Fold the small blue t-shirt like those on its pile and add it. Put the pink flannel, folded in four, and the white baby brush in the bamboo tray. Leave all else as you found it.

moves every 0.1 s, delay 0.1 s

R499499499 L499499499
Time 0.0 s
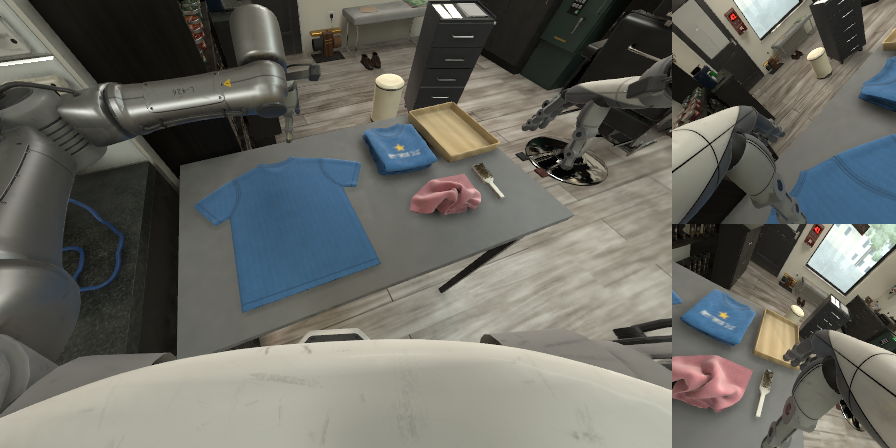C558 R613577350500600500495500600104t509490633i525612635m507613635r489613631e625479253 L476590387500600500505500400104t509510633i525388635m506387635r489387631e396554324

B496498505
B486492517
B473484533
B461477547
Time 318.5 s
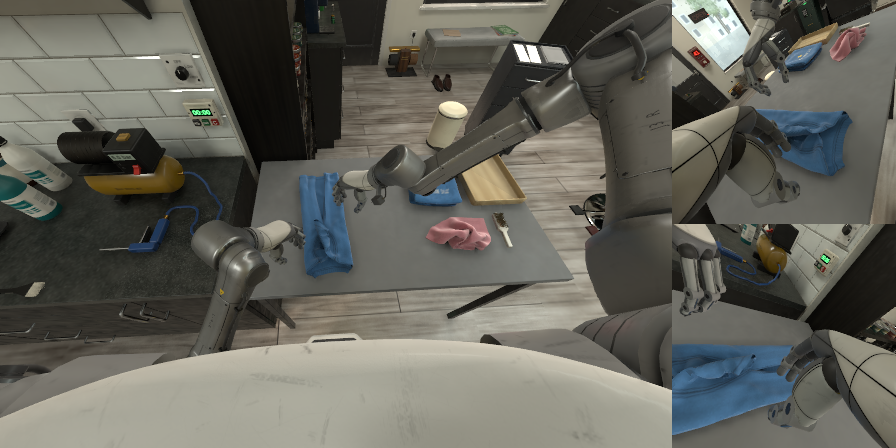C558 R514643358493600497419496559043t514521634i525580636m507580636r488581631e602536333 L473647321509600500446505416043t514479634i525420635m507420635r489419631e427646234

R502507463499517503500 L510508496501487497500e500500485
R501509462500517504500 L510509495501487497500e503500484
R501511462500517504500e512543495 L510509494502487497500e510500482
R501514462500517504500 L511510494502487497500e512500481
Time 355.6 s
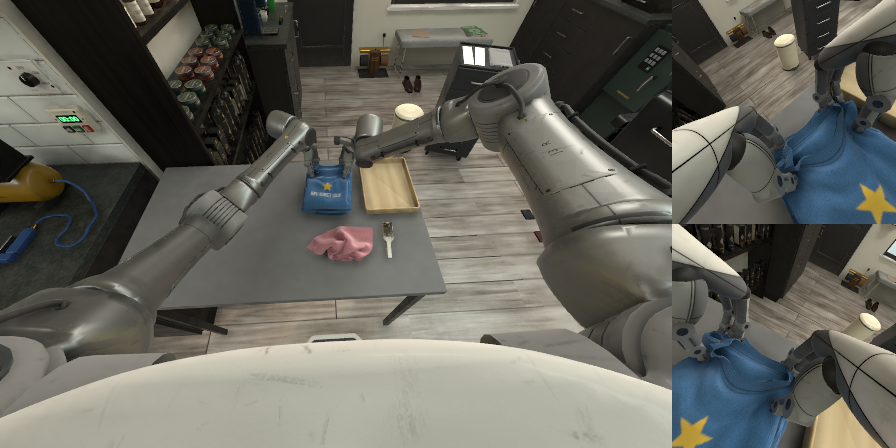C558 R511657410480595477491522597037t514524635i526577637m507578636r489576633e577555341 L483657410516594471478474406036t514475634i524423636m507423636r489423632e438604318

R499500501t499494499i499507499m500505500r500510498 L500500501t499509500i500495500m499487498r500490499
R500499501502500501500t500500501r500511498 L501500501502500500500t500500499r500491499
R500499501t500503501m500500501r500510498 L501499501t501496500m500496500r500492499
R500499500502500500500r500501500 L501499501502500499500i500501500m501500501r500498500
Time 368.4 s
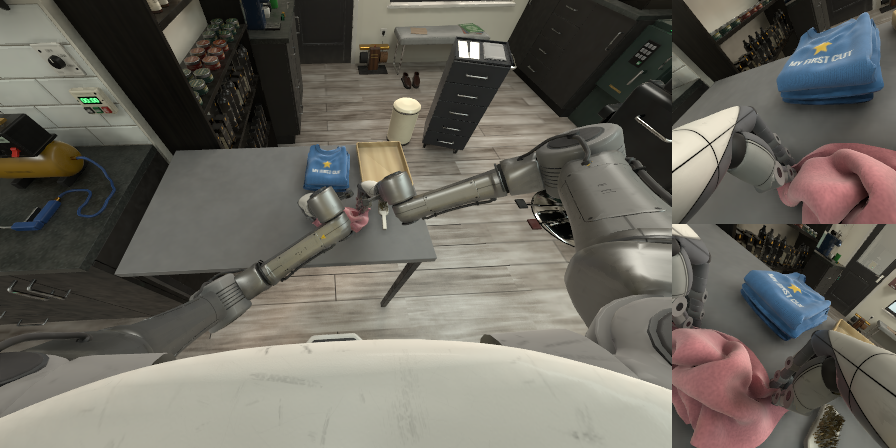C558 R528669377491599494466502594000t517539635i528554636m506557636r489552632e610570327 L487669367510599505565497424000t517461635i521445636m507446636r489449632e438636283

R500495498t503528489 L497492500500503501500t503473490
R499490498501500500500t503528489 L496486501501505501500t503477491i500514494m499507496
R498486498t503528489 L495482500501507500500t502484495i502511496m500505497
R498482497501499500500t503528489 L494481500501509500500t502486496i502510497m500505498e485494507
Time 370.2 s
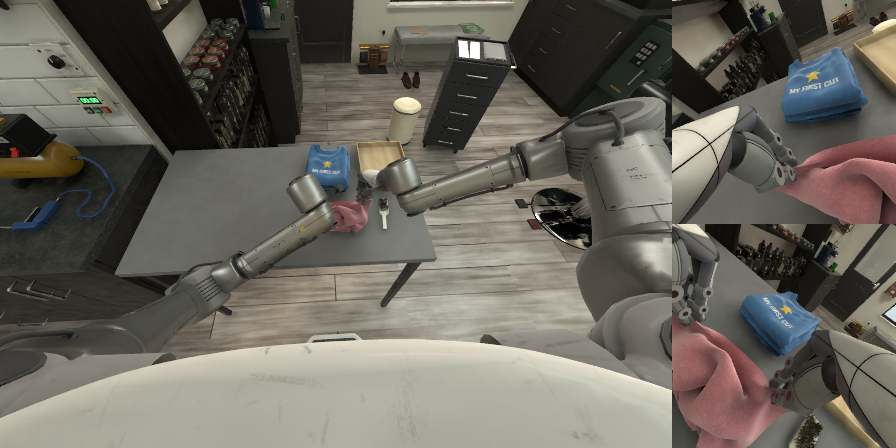C558 R527654375490599496465500594000t517539635i528554636m506557636r489552632e613560327 L483655368509600504542500409000t516462635i526448635m507447636r489449632e426632286

R493472497500500499500t503528489 L490477501500511500500t502485496
R492469497t503528489e495475505 L489475501500512500500t502485496
R491468497500500499500t503528489e494472506 L489473501500512501500t502485495
R491468497t503528489e494473504 L488472501499512501500t502485495
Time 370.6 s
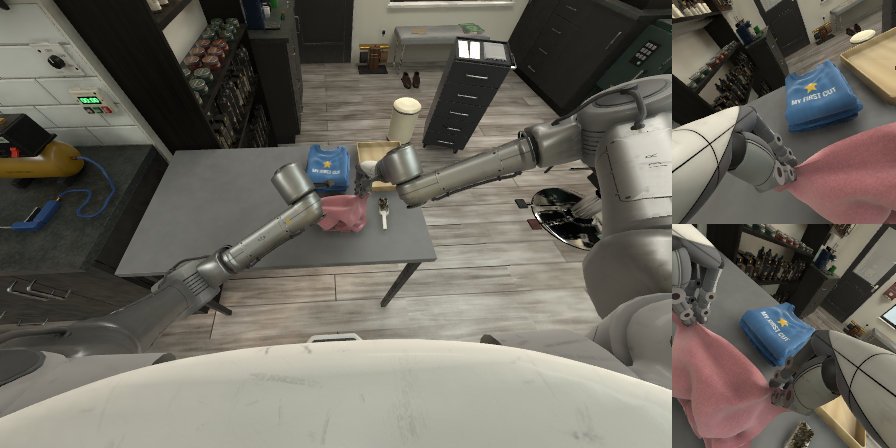C558 R524643375491600497465500594000t517539635i528554636m506557636r489552632e613551328 L479646369509600503528500404000t516461635i526448635m507447636r489449632e419628289

R491468497500500499500t503528489e494476503 L488470500499512500500t502485495
R491469497t503528489e492477503 L487469500500511500500t502483495i497508497m500506497
R491469497500501500500t503528489e493476502 L487466500500511500500t502480494i497510496
R491468498t503528489 L486465500500510500500t503478492i497511495m499507496
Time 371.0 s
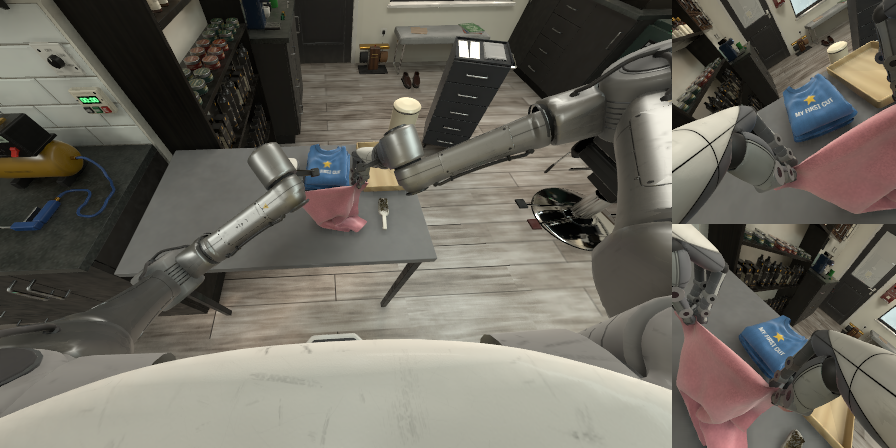C558 R521630374492600497465500594000t517539635i528554636m506557636r489552632e611541329 L475634369508600501512500401000t516461635i525447635m507447636r489449632e411623293

R492468498t503528489 L486465500500510500500t503476491i496513495
R492468498500500499500t503528489 L487464500500511500500t503474490i495514494m499509496
R493468499t503528489 L487464500499510500500t503473490e484478513
R494468499t503528489 L488465501499508500500t503474490e486477513
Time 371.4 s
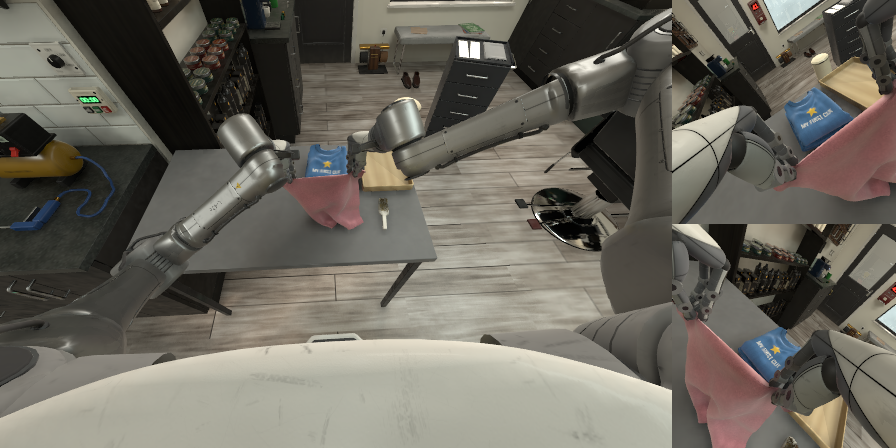C558 R517617373491600497466500594000t517539635i529554636m506557636r489552632e609531328 L470619369509600500496501400000t517460635i527447635m507446636r489449632e405616297

R495468499t503528489 L489465501500506500500t503474489m498509495
R497469499t503528489m500490495 L489465501500505500500t503473489i493512495
R498471499t503528489e496477495 L490467501500505500500t503473489
R499474499t503527489e496479495 L492471501500504500500t503474489e488476512
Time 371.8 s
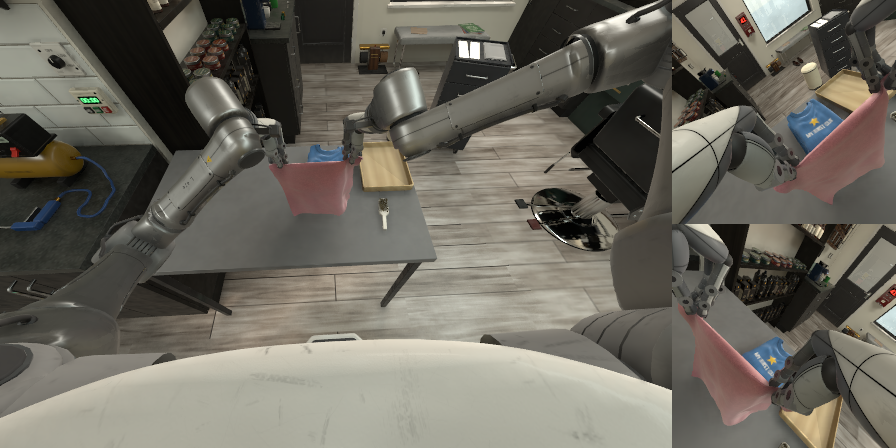C558 R514604373491600497466500594000t517540635i529555636m506557636r489552632e608521327 L466605370509600499486500401000t517459635i529448635m506446636r489449632e401607302

R499479500t503527489e497484496 L493477500500503501500t503474489m500510495e486475510
R500485500t503527489e497489497 L494482500500502501500t503474489e488479507
R502492500t503527489 L495490500499501500500t503474489e492488503
Rt503527489 Lt503474489e497496501
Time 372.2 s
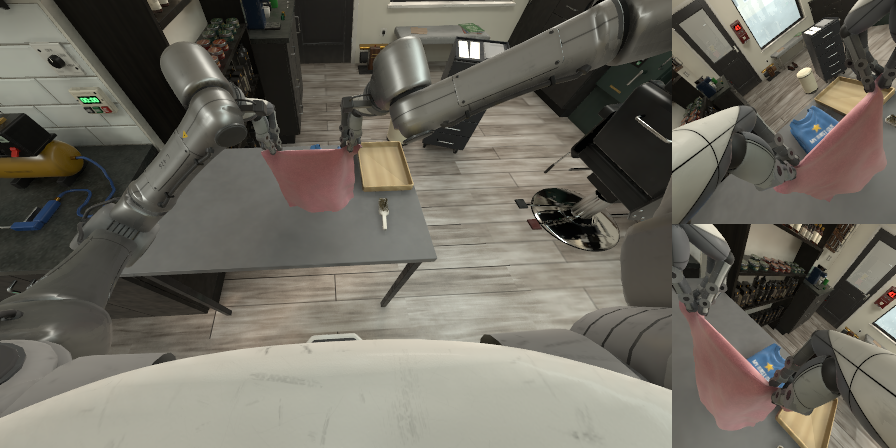C558 R512595373491600497466500594000t517540635i529555636m507557636r489552632e606514325 L464595371509600499481501402000t517459635i529448635m507446636r489449632e396598307

Rt503527489 Lt503474489
R503500500t503527489 Lt503474489
Rt503527489 Lt503474489
Rt503527489 Lt503474489
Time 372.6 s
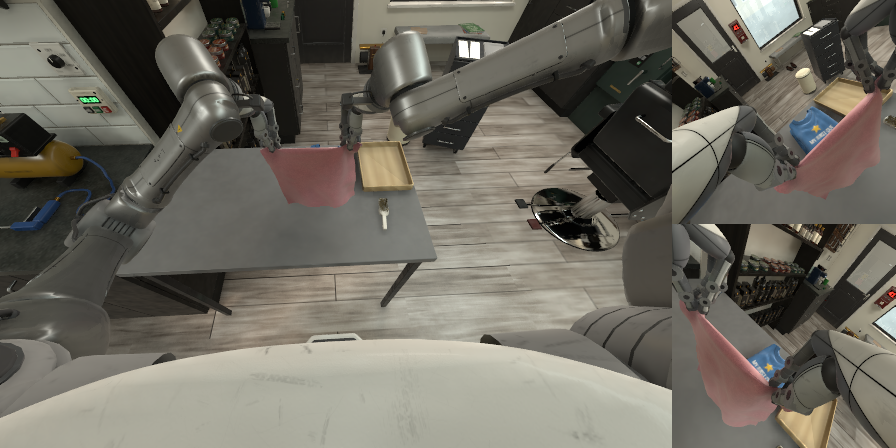C558 R512594373491600497466500594000t517540635i529555636m507557636r489552632e606513325 L464594371509600498480500402000t517459635i529448635m507446636r489449632e395597307

Rt503527489 Lt503474489
Rt503527489 Lt503474489
Rt503527489 Lt503474489
Rt503527489 Lt503474489
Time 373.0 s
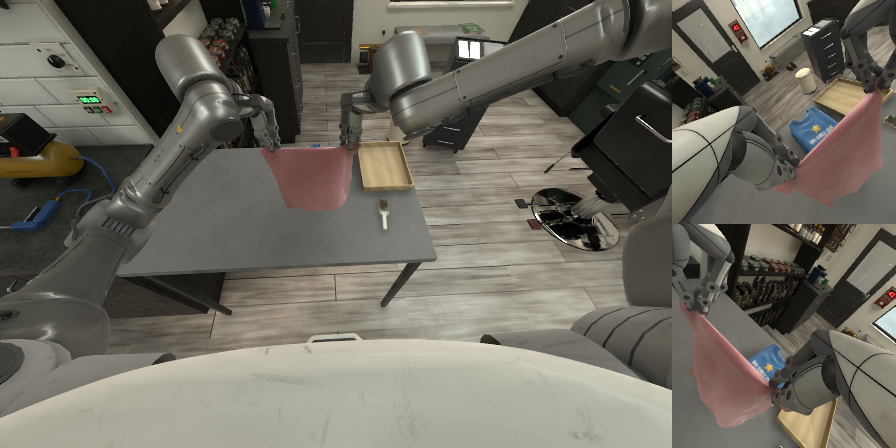C558 R512594373491600497466500594000t517540635i529555636m507557636r489552632e606513325 L464594371509600498480500402000t517459635i529448635m507446636r489449632e395597307

Rt503527489 Lt503474489
Rt503527489 Lt503474489
Rt503527489 Lt503474489
Rt503527489 Lt503474489
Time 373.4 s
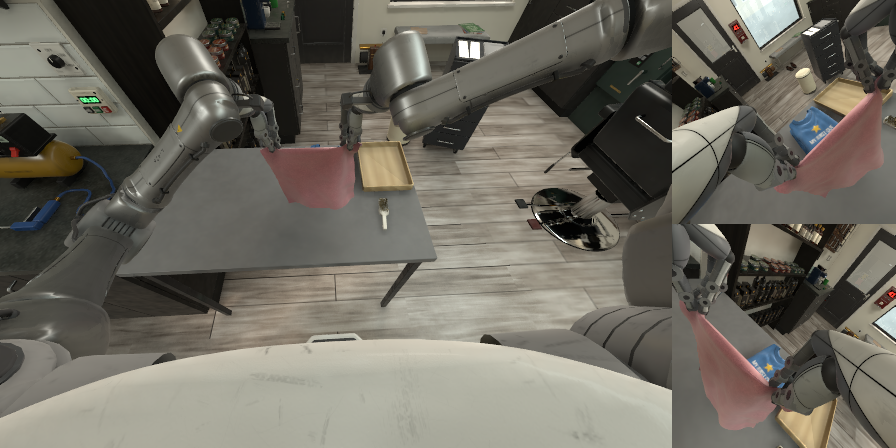C558 R512594373491600497466500594000t517540635i529555636m507557636r489552632e606513325 L464594371509600498480500402000t517459635i529448635m507446636r489449632e395597307

Rt503527489 Lt503474489
Rt503527489 Lt503474489
Rt503527489 Lt503474489
Rt503527489 Lt503474489
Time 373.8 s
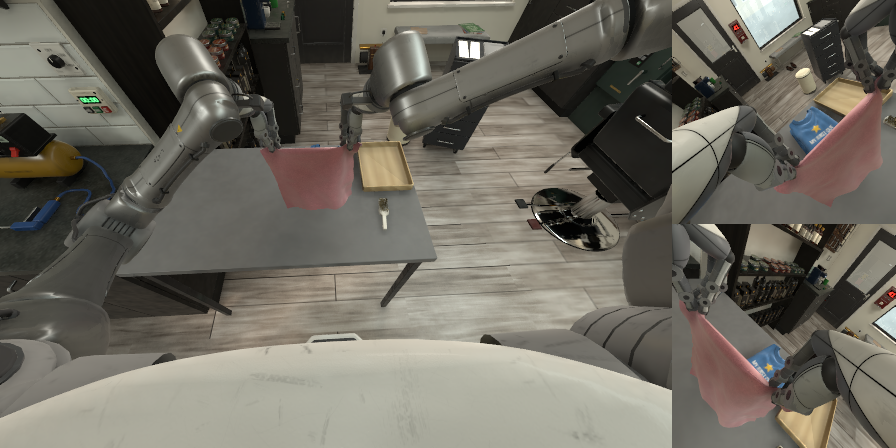C558 R512594373491600497466500594000t517540635i529555636m507557636r489552632e606513325 L464594371509600498480500402000t517459635i529448635m507446636r489449632e395597307

Rt503527489 Lt503474489
Rt503527489 Lt503474489
Rt503527489 Lt503474489
Rt503527489 Lt503474489
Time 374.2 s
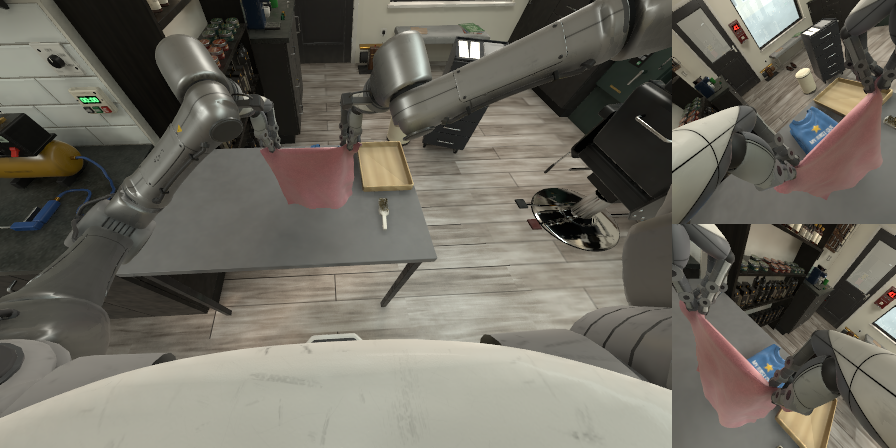C558 R512594373491600497466500594000t517540635i529555636m507557636r489552632e606513325 L464594371509600498480500402000t517459635i529448635m507446636r489449632e395597307

Rt503527489 Lt503474489
Rt503527489 Lt503474489
Rt503527489 Lt503474489
Rt503527489 Lt503474489
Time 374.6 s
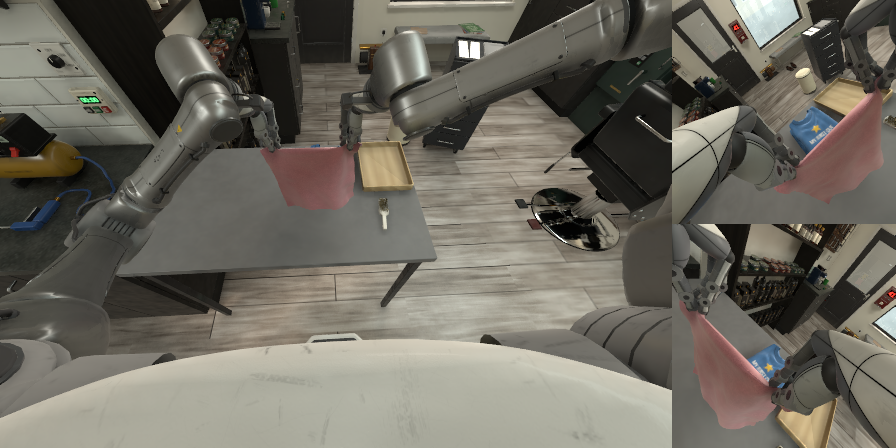C558 R512594373491600497466500594000t517540635i529555636m507557636r489552632e606513325 L464594371509600498480500402000t517459635i529448635m507446636r489449632e395597307

Rt503527489 Lt503474489
Rt503527489 Lt503474489
Rt503527489 Lt503474489
Rt503527489 Lt503474489
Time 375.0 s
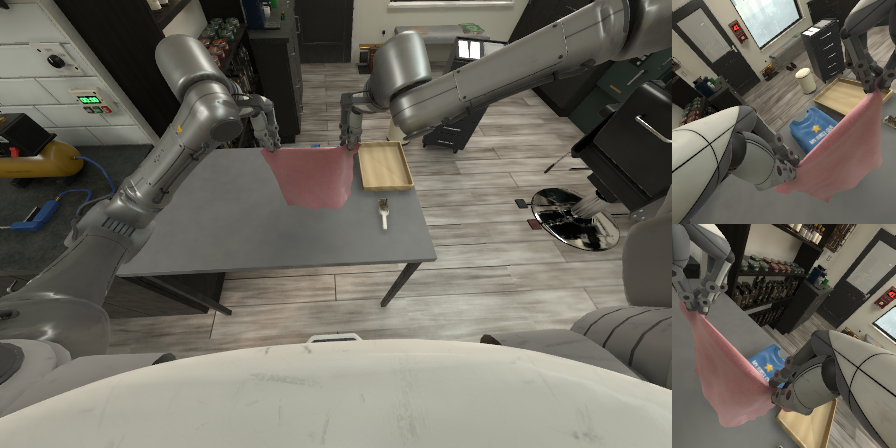C558 R512594373491600497466500594000t517540635i529555636m507557636r489552632e606513325 L464594371509600498480500402000t517459635i529448635m507446636r489449632e395597307

Rt503527489 Lt503474489
Rt503527489 Lt503474489
Rt503527489 Lt503474489
Rt503527489 Lt503474489
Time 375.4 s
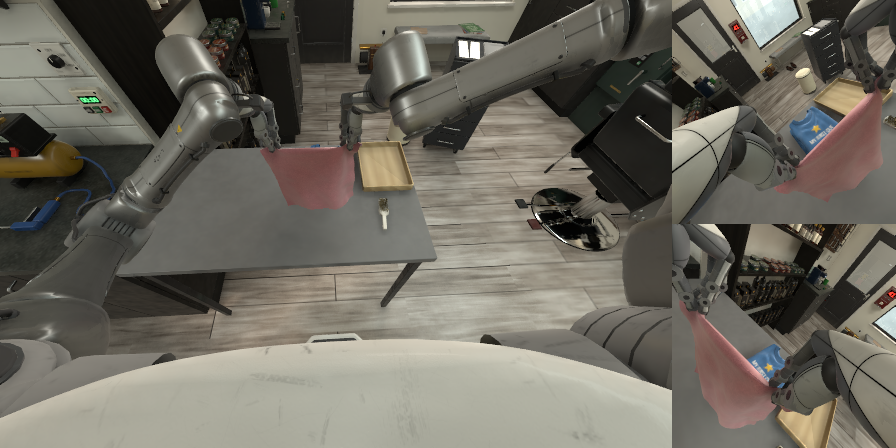C558 R512594373491600497466500594000t517540635i529555636m507557636r489552632e606513325 L464594371509600498480500402000t517459635i529448635m507446636r489449632e395597307

Rt503527489 Lt503474489
Rt503527489 Lt503474489
Rt503527489 Lt503474489
Rt503527489 Lt503474489
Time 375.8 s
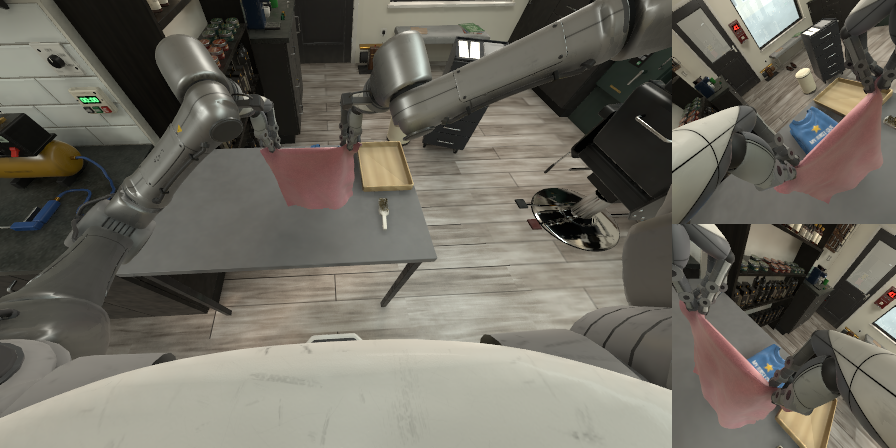C558 R512594373491600497466500594000t517540635i529555636m507557636r489552632e606513325 L464594371509600498480500402000t517459635i529448635m507446636r489449632e395597307

Rt503527489 Lt503474489
Rt503527489 Lt503474489
Rt503527489 Lt503474489
R503501501t503527489 L497501501t503474489
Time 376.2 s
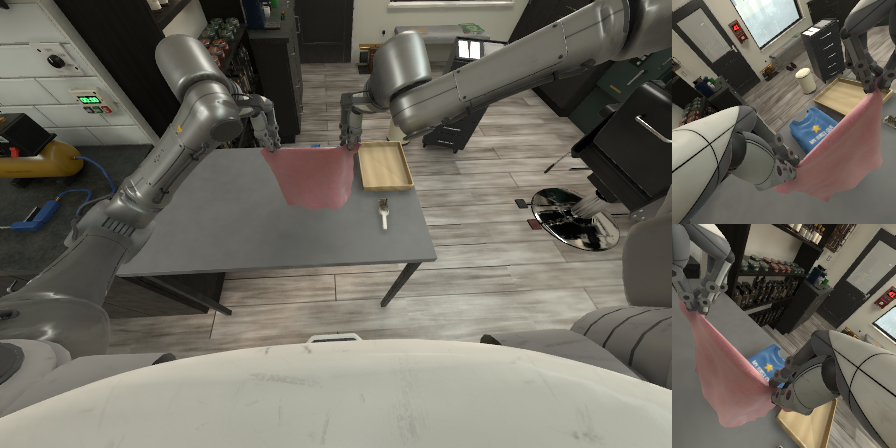C558 R512594373491600497466500594000t517540635i529555636m507557636r489552632e606513325 L464594371509600498480500402000t517459635i529448635m507446636r489449632e395597307

R501504505t503527489 L498503505t503474489
R500508509t503527489 L499507509t503474489
R499512512t503527489 L500511512t503474489
R500516513t503527489 L500516513t503474490
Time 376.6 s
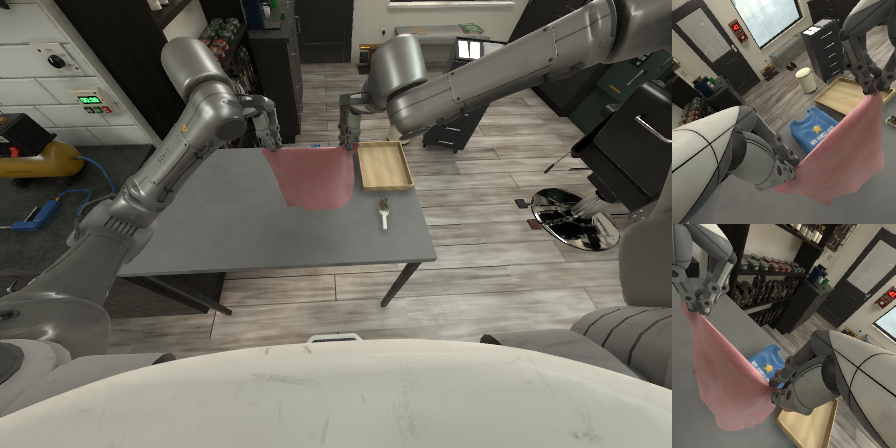C558 R512596376492600497466500594000t517540635i529555636m507557636r489552632e605514326 L464596373509600498480500402000t517459635i529448635m507446636r489449632e396597307

R500520512t503527489 L499520512t503474490
R501523508t503527489 L499523508t503474490
R502524501t503527489e498519507 L499524501t503474490
R502523493t503527489e500518505 L499523493t503474490
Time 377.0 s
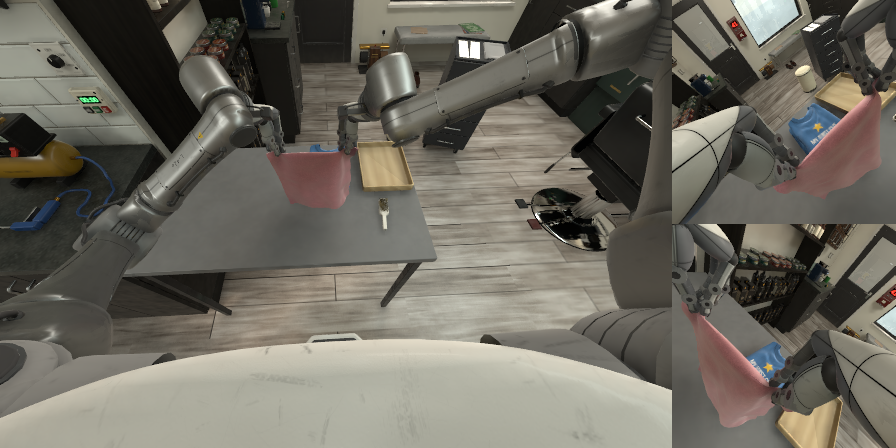C558 R511605380492600497466501594000t517540635i529555636m507557636r489552632e603520329 L464605378509600498480499402000t517459635i529449635m507446636r489449632e397600306

R502522486t503527489e502519504 L499522485t503474489
R502521481t503527489e503519503 L500520481t503474489
R503519479t503527489e503518502 L500519479t503474489
R503518478t503527489e505517501 L500518478t503474489
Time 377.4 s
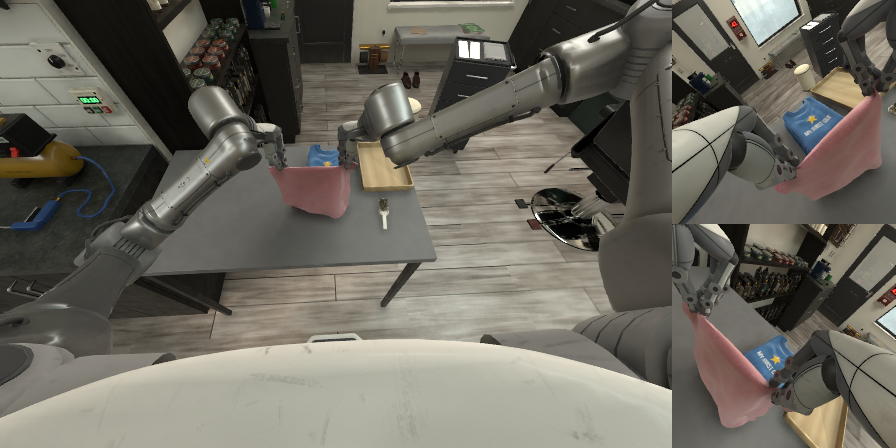C558 R511614374492600497466500594000t517540635i529555636m507557636r489552632e604527331 L465614372509600498480500402000t517459635i529449635m507446637r489449632e396606300

R503517478t503527489e503517501 L500517478t503474489
R502517477t503527489e504517501 L500517477t503474489
R503517477t503527489e502516501 L500517477t503474489
R503517477t503527489 L500516477t503474489
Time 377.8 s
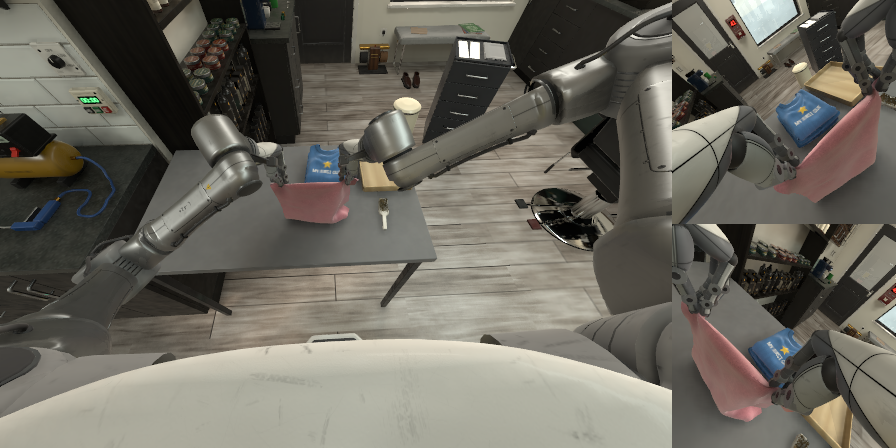C558 R512620367492600497466500594000t517540635i529555636m507557636r489552632e606534331 L465620364509600498480500402000t517459635i529449635m507446637r489449632e394612292

R503517478500500500500t503527489 L500516477t503474489
R503517478t503527489 L500516478t503474489
R502516477t503527489 L500517478t503474490
R502516477t503527489 L500516477t503474490
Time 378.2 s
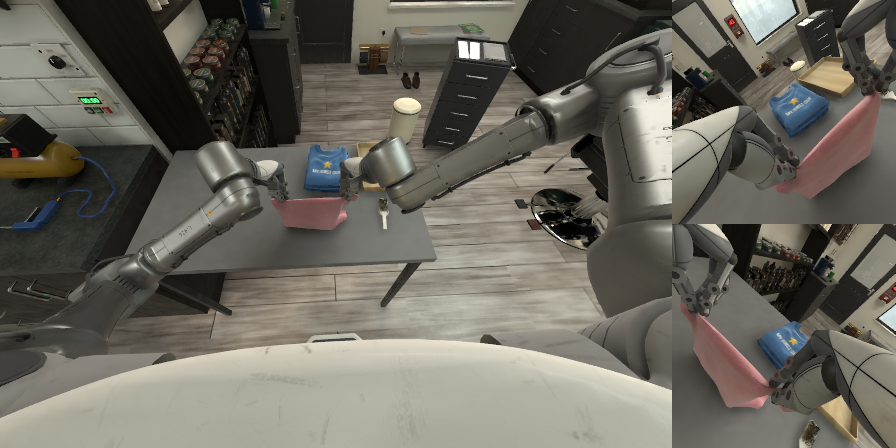C558 R512627358492600497466500594000t517540635i529555636m507557636r489552632e607541331 L466627355509600498480500402000t517459635i529449635m507446637r489449632e393617284

R502516477t503527489e500515501 L500516477t503474489
R502516477t503527489 L500516477t503474489
R502516477t503527489 L500516477t503474489
R503515477t503527489 L500515478t503474489
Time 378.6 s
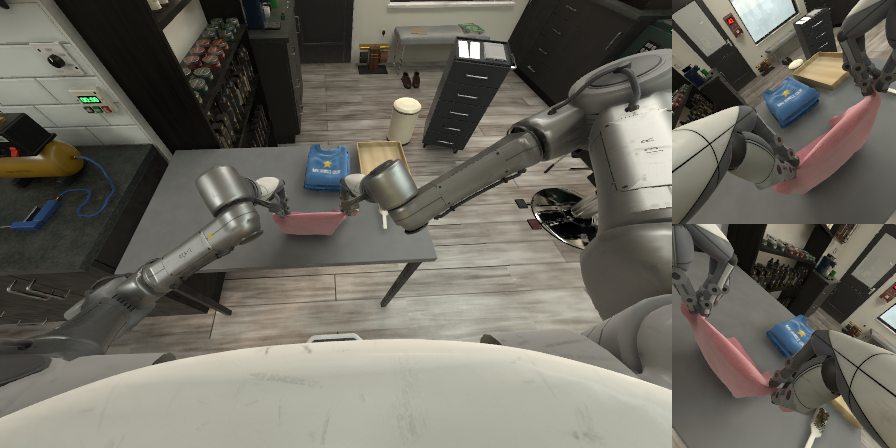C558 R513633348492600497466500594000t517540635i529555636m507557636r489552632e608547331 L466633345509600498480500402000t517458635i528449635m507446637r489449632e392622276

R503514479t503527489 L500514479t503474489
R502512482t503527489 L500512482t503474489
R502510486t503527489 L499509486t503474489
R501507490t503527489e498507500 L499506491t503474489
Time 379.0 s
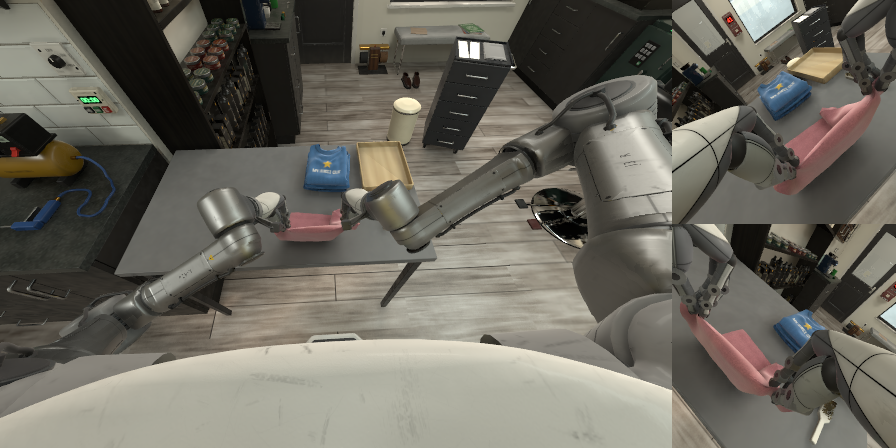C558 R513638340491600497466500594000t517540635i529555636m507557636r489552632e608555331 L466639338509600498480500402000t517458635i529449635m507446637r489449632e391625268

Rt503527489e498500501 L499503495t503474489
Rt503527489 Lt503474489
Rt503527489 Lt503474489
Rt503527489 Lt503474489
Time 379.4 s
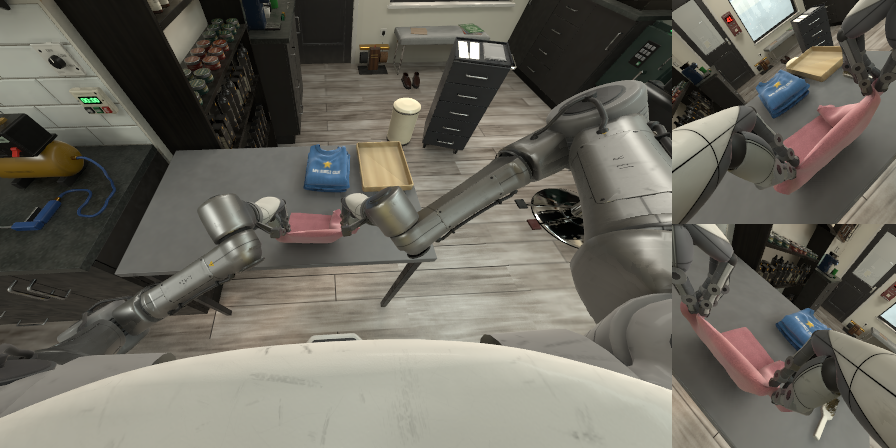C558 R513640339492600497466500594000t517540635i529555636m507557636r489552632e607557331 L466640336509600498480500402000t517458635i529449635m507446637r489449632e391626266

Rt503527489 Lt503474489
R502499500t503527489 L499498500t503474489
R502495502t503527489 L499494503t503474489
R501490506t503527489 L499489507t503474489
R501486511t503527489 L499484511t503474489
